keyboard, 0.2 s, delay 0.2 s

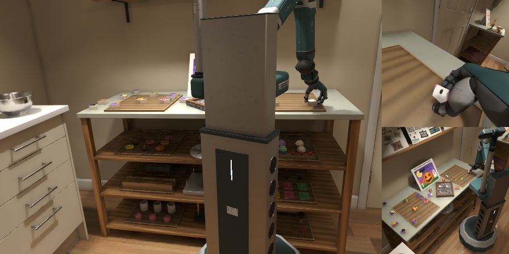R 595 369 1467, -13 89 43, 99 11 6, 44, tips 15 17 124, 21 76 125, 4 76 125. Base. Camera 402, -2 31 95, 100 6 0

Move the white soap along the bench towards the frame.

> x14 thumb 0 1 0 index 0 -3 0 middle 0 -3 0
